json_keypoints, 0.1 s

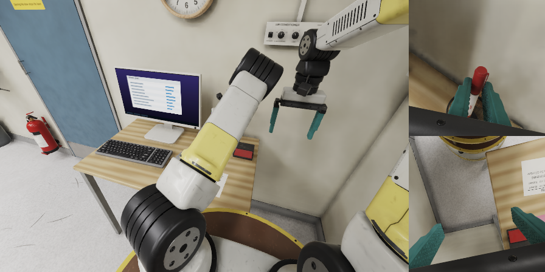R 505 -90 348, 0 0 -100, 0 100 0, 110. L 854 248 175, 75 35 -57, 42 -91 0, 19. Camera -52 28 674, 77 26 -58, 32 -95 0
{"right": {"points": [505.0, -90.0, 467.7, 504.8, -155.0, 347.8, 504.8, -25.0, 347.7]}, "left": {"points": [764.4, 206.8, 243.7, 862.2, 230.7, 175.5, 845.6, 266.2, 175.5]}}

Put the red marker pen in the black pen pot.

{"right": {"points": [504.9, -89.9, 467.7, 504.8, -155.0, 347.8, 504.8, -25.0, 347.7]}, "left": {"points": [749.0, 199.8, 193.8, 853.9, 229.7, 140.9, 839.2, 261.1, 141.0]}}
